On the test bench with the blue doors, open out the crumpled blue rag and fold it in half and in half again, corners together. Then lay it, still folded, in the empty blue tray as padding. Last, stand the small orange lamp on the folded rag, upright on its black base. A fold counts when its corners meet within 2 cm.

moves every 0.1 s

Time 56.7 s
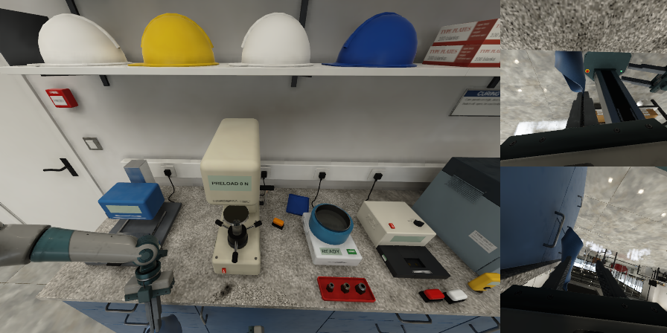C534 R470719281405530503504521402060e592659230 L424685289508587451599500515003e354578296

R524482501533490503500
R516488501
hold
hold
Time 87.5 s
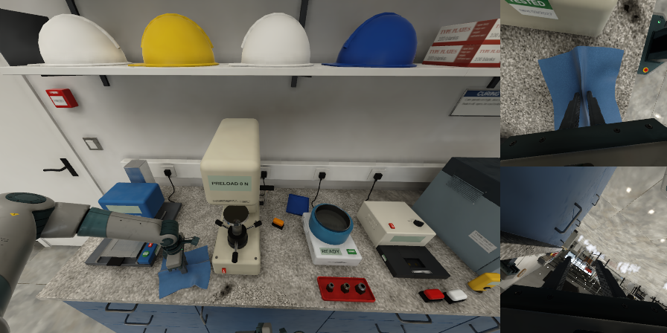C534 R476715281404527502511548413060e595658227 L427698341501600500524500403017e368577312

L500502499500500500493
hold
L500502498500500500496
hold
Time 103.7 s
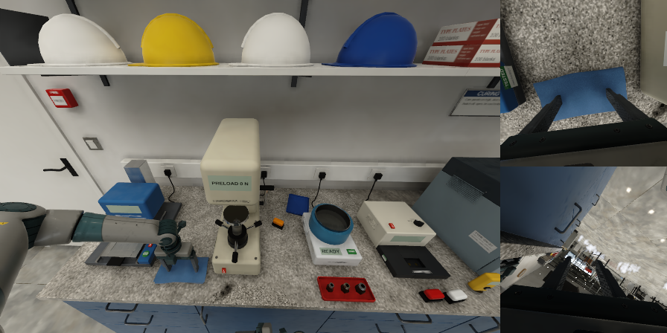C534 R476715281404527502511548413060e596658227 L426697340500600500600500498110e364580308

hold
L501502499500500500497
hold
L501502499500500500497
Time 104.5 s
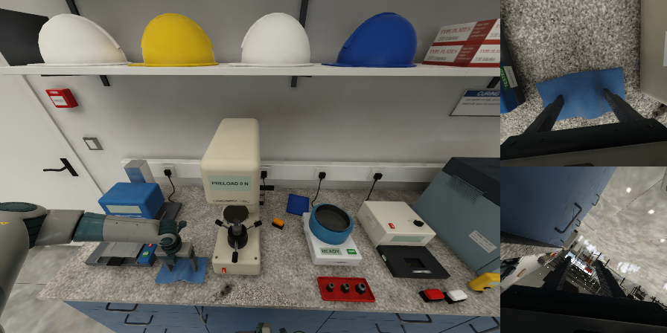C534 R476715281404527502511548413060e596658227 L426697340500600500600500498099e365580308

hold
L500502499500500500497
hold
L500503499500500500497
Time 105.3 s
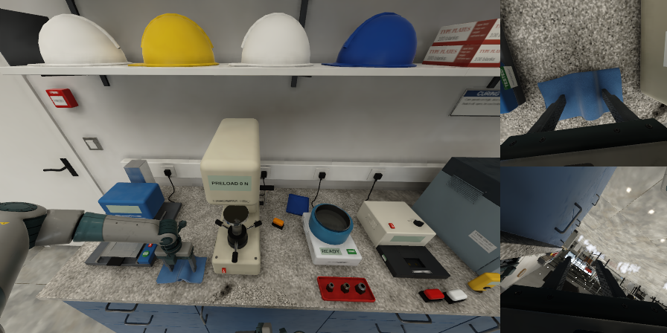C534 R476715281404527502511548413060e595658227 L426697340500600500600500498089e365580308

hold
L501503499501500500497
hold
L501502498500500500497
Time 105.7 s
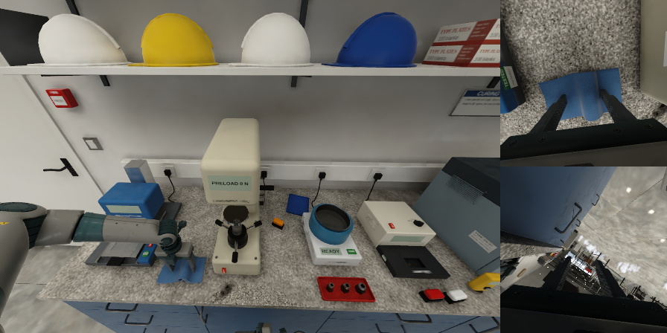C534 R476715281404527502511548413060e596658227 L426697340500600500600500498084e365580308

hold
L500502499500500500497
hold
L500503499500500500497
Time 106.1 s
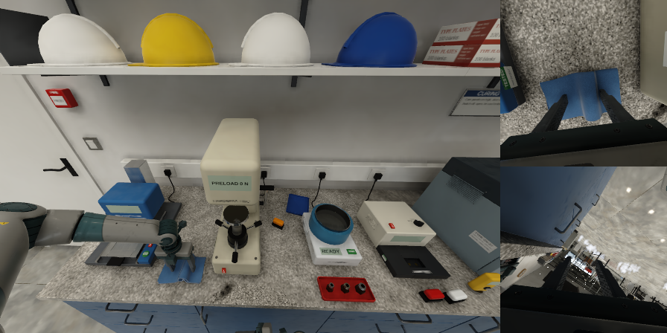C534 R476715281404527502511547413060e596658227 L426697340500600500600500498079e365580308

hold
L500503498500500500497
hold
L500502498
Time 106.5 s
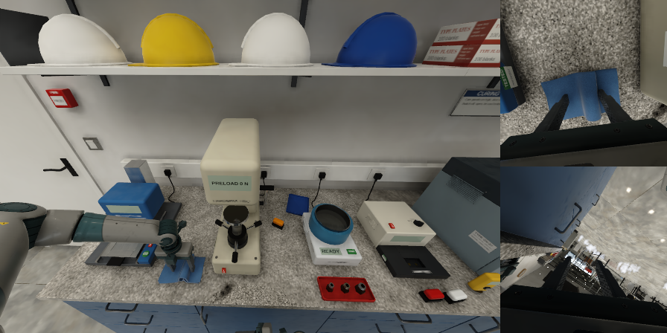C534 R476715281404527502511547413060e596658227 L426697340500600500600500498074e365580308

hold
hold
L500503498500500500497
hold
L500503499500500500497
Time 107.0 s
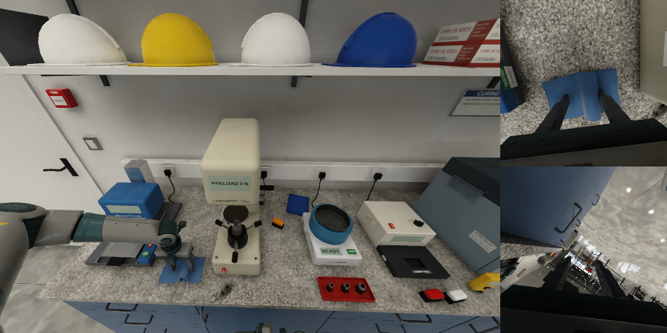C534 R476715281404527502511548413060e596658227 L426697340500600500600500498069e364580308

hold
L500502499500500500497
hold
L501503498500500500497
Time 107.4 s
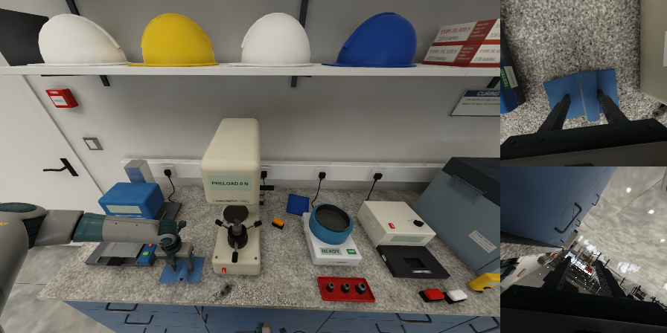C534 R476715281404527502511548413060e596658227 L426697340500600500600500498064e364580308

hold
L501503498500500500497
hold
L500502498500500500497
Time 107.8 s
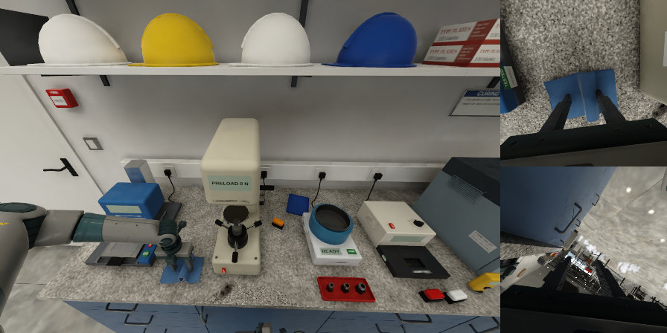C534 R476715281404527502511548413060e596658227 L426697340500600500600500498060e364581308

hold
L500503499500500500497
hold
L500503499500500500497
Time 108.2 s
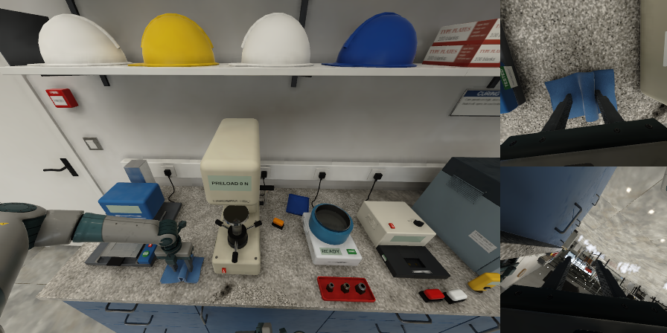C534 R476715281404527502511548413060e596658227 L426697340500600500600500498055e364581308

hold
L500503498500500500497
hold
L500503498500500500497
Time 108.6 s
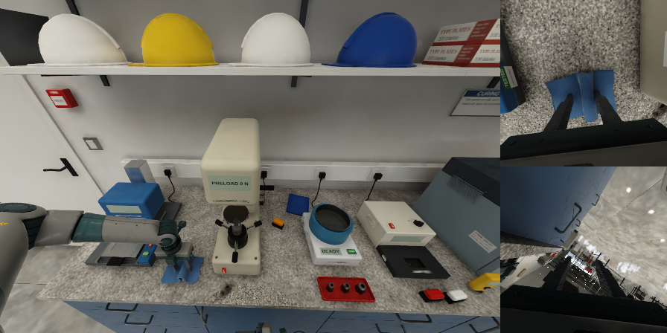C534 R476715281404527502511547413060e596658227 L426697340500600500600500498051e364581308

hold
L500502498500500500497
hold
L500503498500500500497
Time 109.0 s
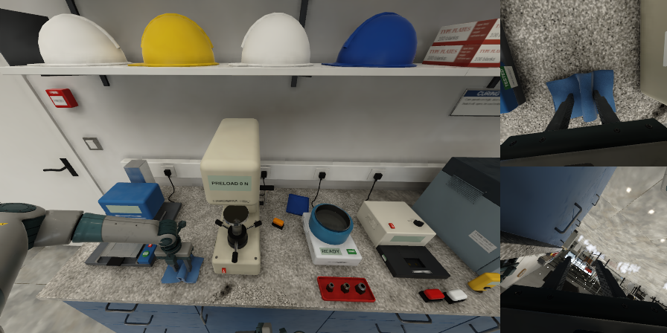C534 R476715281404527502511548413060e595658227 L426697340500600500600500498049e364580308

hold
L500503498500500500497
hold
L500503498499500500497
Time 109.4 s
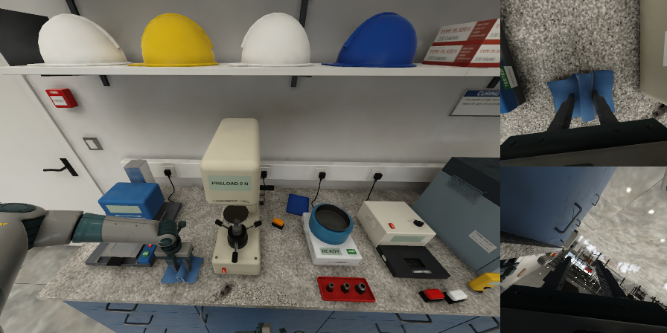C534 R476715281404527502511548413060e595658227 L426697340500600500600500498043e364581308

hold
L500503499500500500497
hold
L500503498500500500497
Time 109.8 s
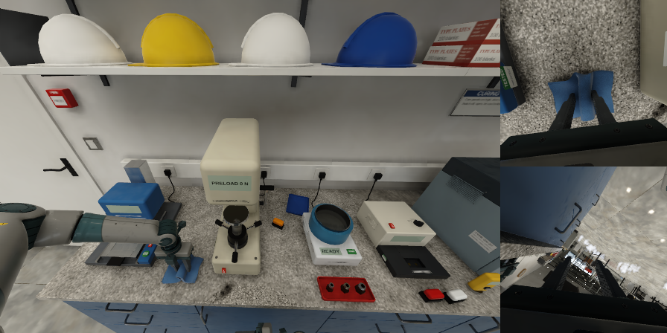C534 R476715281404527502511548413060e595658227 L426697340500600500600500498039e364581308

hold
L500503498500500500497
hold
L500503498500500500497
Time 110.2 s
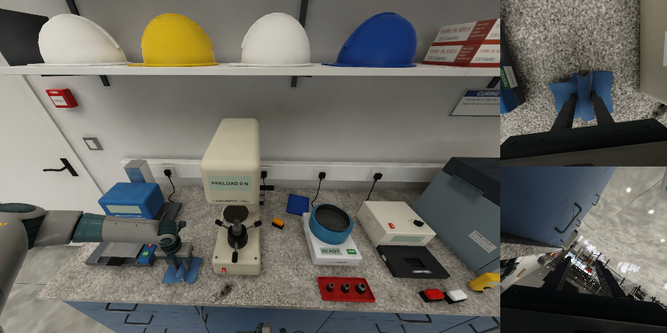C534 R476715281404527502511547413060e595658227 L426697340500600500600500498035e364581308

hold
L500503499500500500497
hold
L500503499500500500497
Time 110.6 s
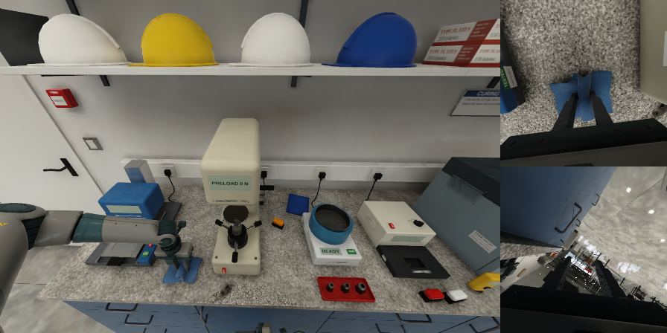C534 R476715281404527502511548413060e595658227 L426697340501600500600499498031e364581308

hold
L500503499500500500497
hold
L500503498500500501497
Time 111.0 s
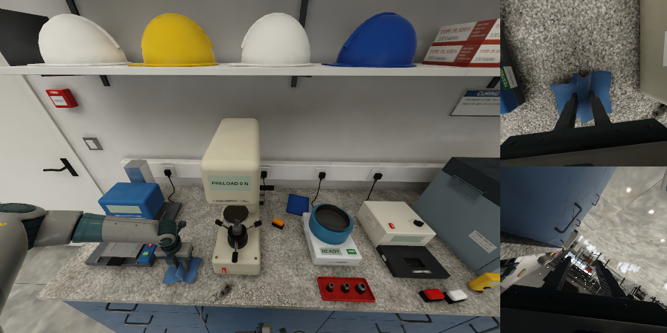C534 R476715281404527502511548413060e595658227 L426697340501600500600499498028e364581308

hold
L500503498500500500497
hold
L500502499500500500497
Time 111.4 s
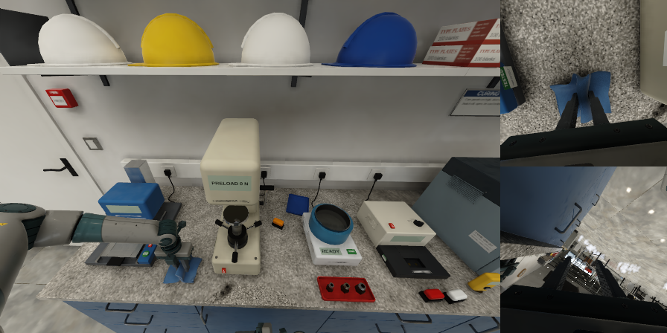C534 R476715281404527502511548413060e595658227 L426697340500600500600500498024e364581308

hold
L500503499500500500497
hold
L500502498500500500497
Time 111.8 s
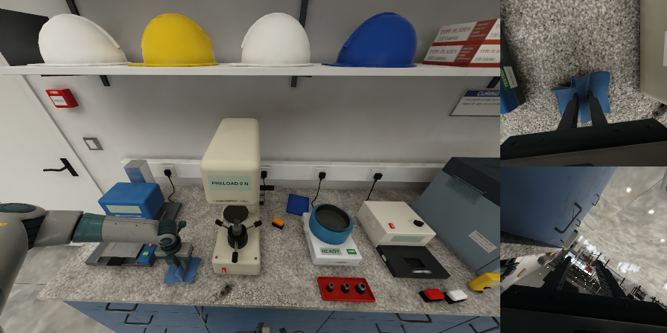C534 R476715281404527502511548413060e596658227 L426697340500600500600500498022e364581308

hold
L501502498500500500497
hold
L501502498500500500497
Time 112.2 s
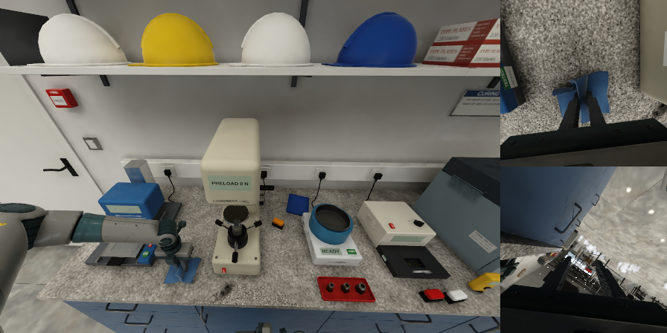C534 R476715281404527502511547413060e596658227 L426697340500600500600500498017e364581308

hold
hold
L501499499
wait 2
L500500499500500500497
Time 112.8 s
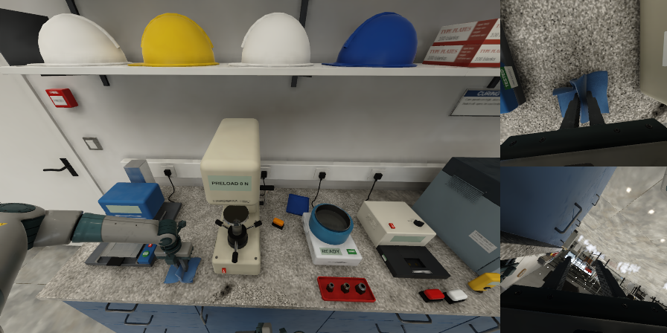C534 R476715281404527502511547413060e596658227 L426697340500600500600500498017e364580308

L500500498500500500496
hold
hold
L501500499
hold
L501499499500500500496
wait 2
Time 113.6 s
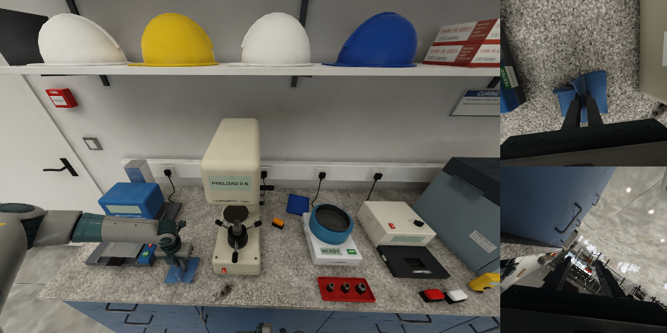C534 R476715281404527502511547413060e596658227 L426697340500600500600500498013e364580307

hold
L500498499500500500497
L500493498500500500497
L501489498500500500497
L501485498
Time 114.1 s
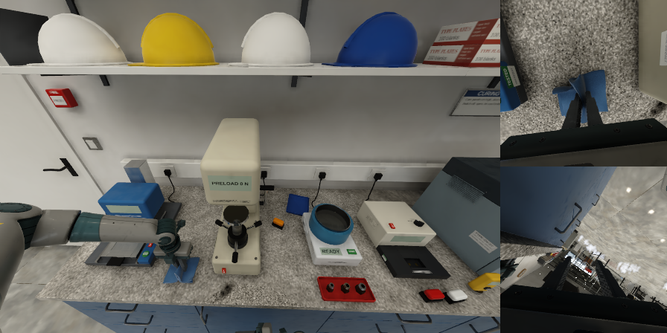C534 R476715281404527502511547413060e596658227 L426695339500600500600500498012e364580307

L502483498500500500497
L502478497
L502474495
L503471494
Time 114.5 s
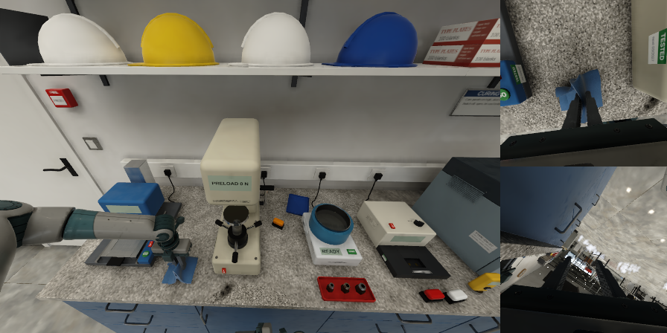C534 R476715281404527502511547413060e596658227 L426688338500600500600500498012e362577306

L503469493
L503469493e495483498
L503472493
L502481495
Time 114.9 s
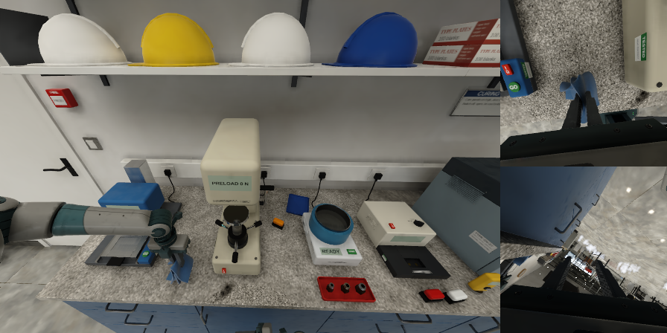C534 R476715281404527502511547413060e596658227 L427679337500600500600500498012e360572305

hold
hold
L501498499
hold
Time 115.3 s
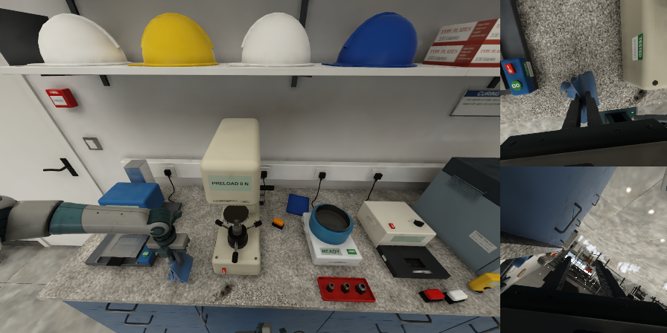C534 R476715281404527502511547413060e596658227 L427678336500600500600500498012e359570304

hold
hold
hold
hold
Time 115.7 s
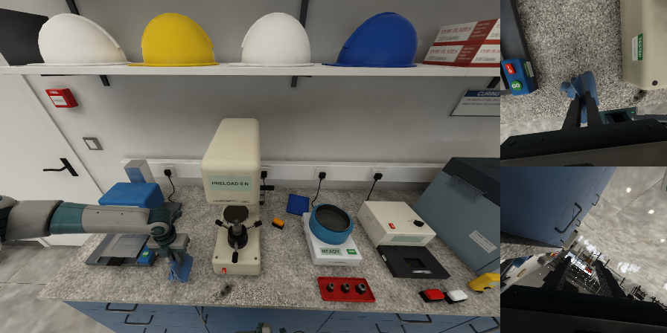C534 R476715281404527502511547413060e596658227 L427678336500600500600500498012e359570304

L502499498
hold
hold
L501499499
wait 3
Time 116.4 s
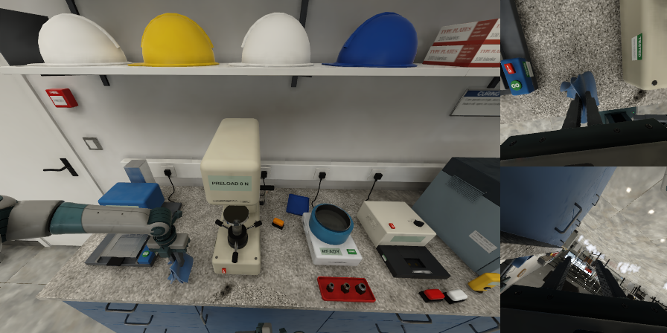C534 R476715281404527502511547413060e596658227 L427678336500600500600500498012e359571304

L501507500
L501515501
L501522502
L500524503
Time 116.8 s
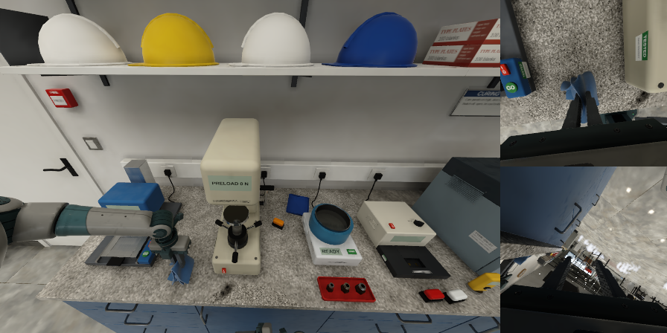C534 R476715281404527502511547413060e596658227 L427683337500600500600500498012e360573305

L500524503
L499522502
L500519502
L499516502501500501500
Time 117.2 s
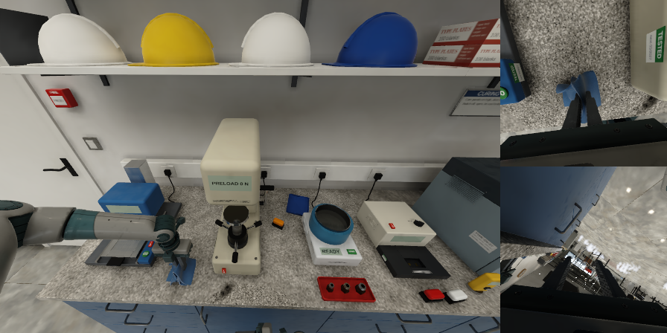C534 R476715281404527502511547413060e596658227 L427690338500600500600500498012e362577306

L499513502
L499512502
L499512501500500500500
L499512502
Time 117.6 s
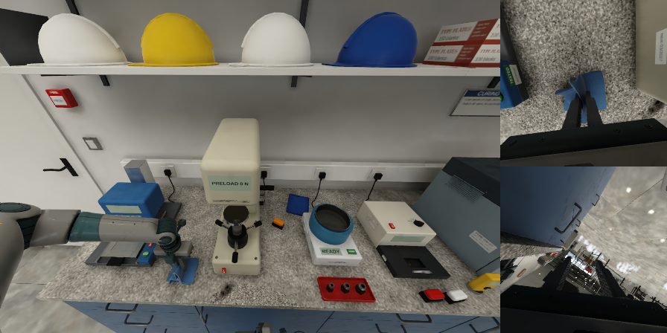C534 R476715281404527502511547413060e596658227 L426694339500600500600500498012e363579307

L499508501
Le503500503
hold
hold
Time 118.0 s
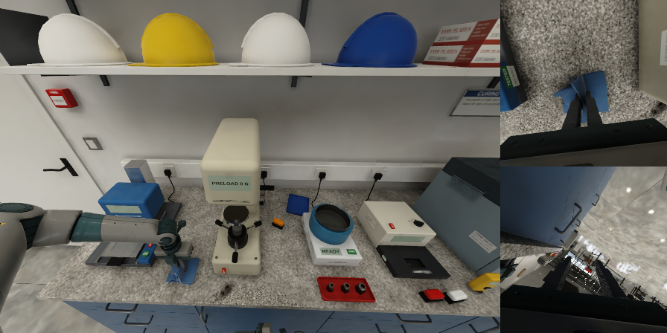C534 R476715281404527502511547413060e596658227 L426696339500600500600500498011e364580307

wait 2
L501501499
L501503499
L501506499
L501507499
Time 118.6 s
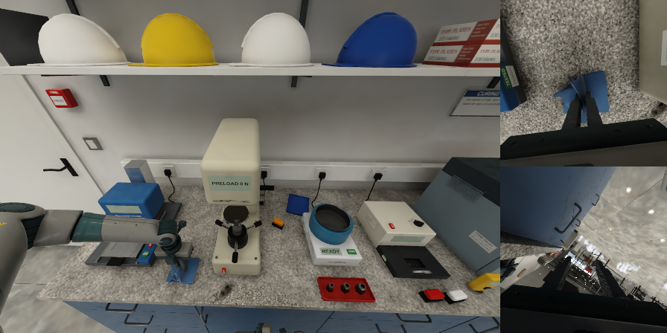C534 R476715281404527502511547413060e596658227 L426696339500600500600500498011e364580308

L501499499
hold
hold
hold
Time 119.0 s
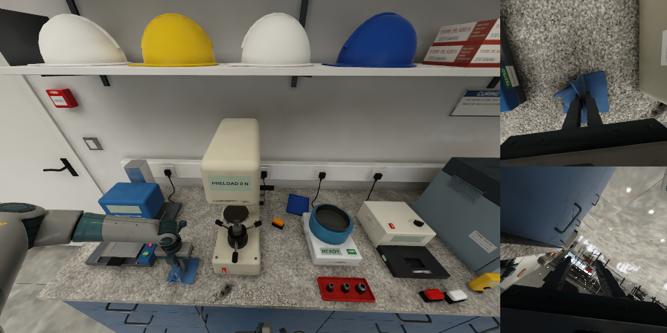C534 R476715281404527502511547413060e596658227 L426696339500600500600500498012e364580308

hold
hold
L500500499500500500540
L500500499500500500540
L500500499500500500540
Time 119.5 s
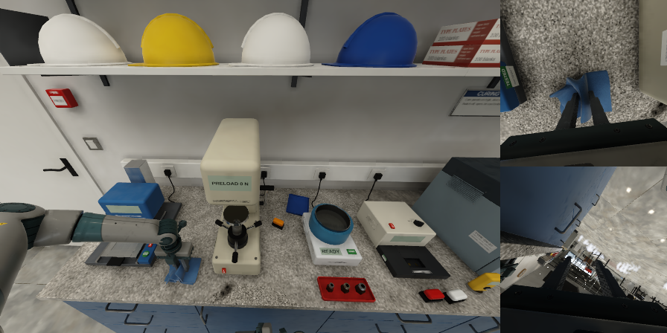C534 R476715281404527502511548413060e596658227 L426696339500600500600500498041e364580308

L500500499500500500540
L500500498500500500537
hold
hold
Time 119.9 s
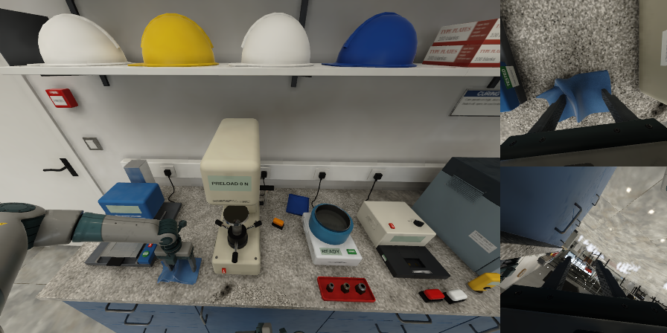C534 R476715281404527502511547413060e596658227 L426696339499600500600501498088e364580308

hold
hold
hold
L498489498500500499495
L494479498
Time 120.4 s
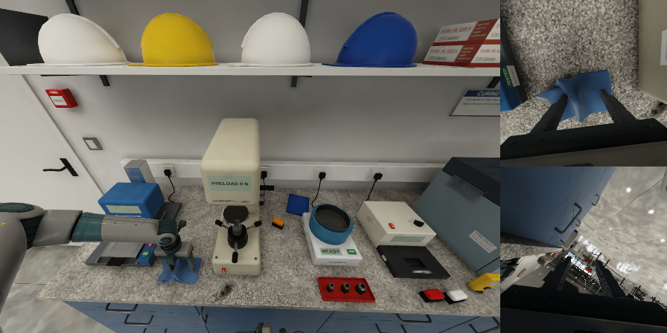C534 R476715281404527502511547413060e596658227 L426695339500600500600500497083e364580307

L484474496
L475477494
L477485494
hold
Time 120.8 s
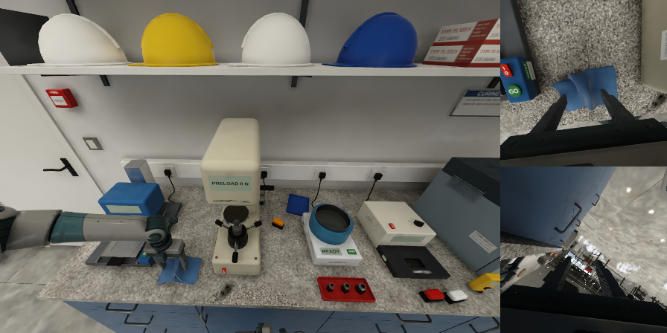C534 R476715281404527502511548413060e596658227 L419689338500600500600500498083e358575302

L495496498
hold
hold
hold
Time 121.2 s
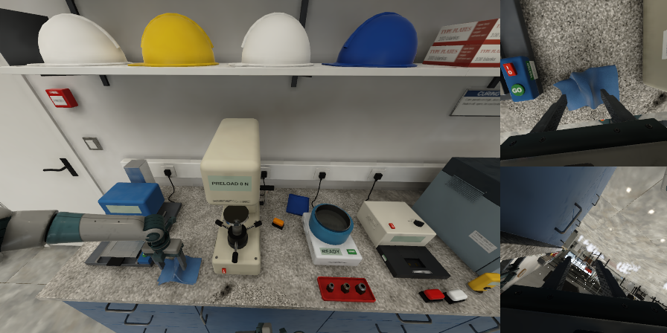C534 R476715281404527502511547413060e596658227 L418688338500600500600500497083e357575301

L500506497501499500503
L500514495
L500519495
L500518496500500501500e506508505
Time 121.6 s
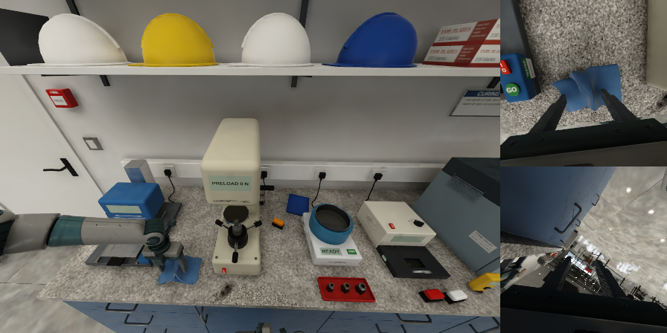C534 R476715281404527502511547413060e596658227 L418692337500600500600500498086e357577301

L500516497
L500513498
L500509498
hold
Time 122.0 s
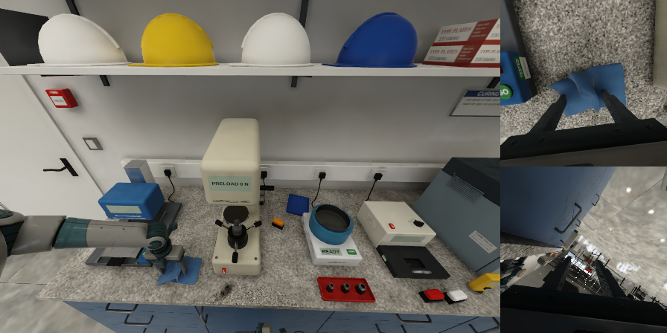C534 R476715281404527502511547413060e596658227 L418697336500600500600500498086e359579302

hold
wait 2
L501501499
L501503499
L501505499
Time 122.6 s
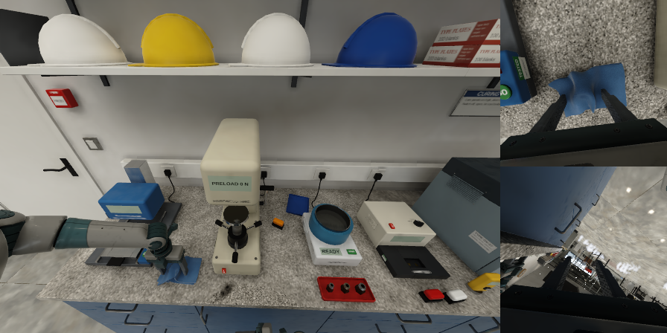C534 R476715281404527502511547413060e595658227 L418697336500600500600500498086e359579302

L501507499
L501498499
hold
hold
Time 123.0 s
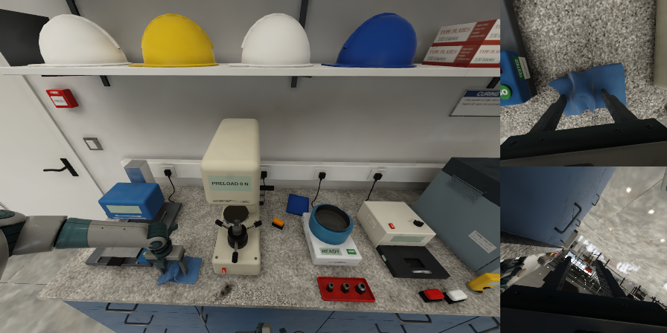C534 R476715281404527502511547413060e595658227 L418697337499600500600501498086e359579302

L500500499
hold
hold
L501500499500500500540
L501500499500500500540
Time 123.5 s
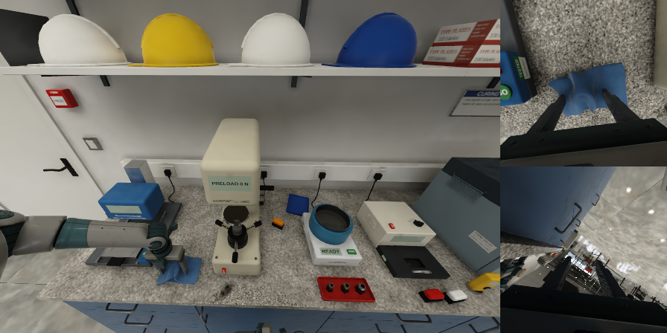C534 R476715281404527502511548413060e595658227 L418697336500600500600500498107e359579302

L501501499500500500537
hold
hold
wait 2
L501490499
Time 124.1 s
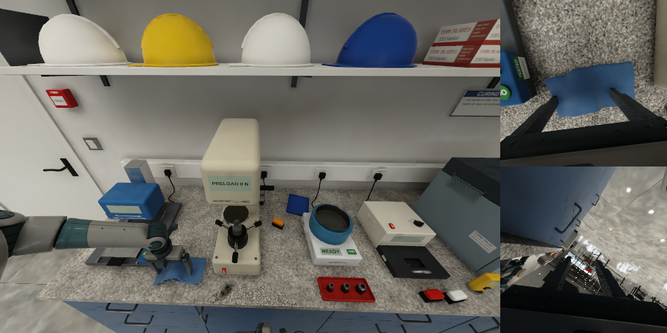C534 R476715281404527502511547413060e596658227 L418697336500600500600500498128e359580302

L501482498
L503479495
L505481492
L506487492
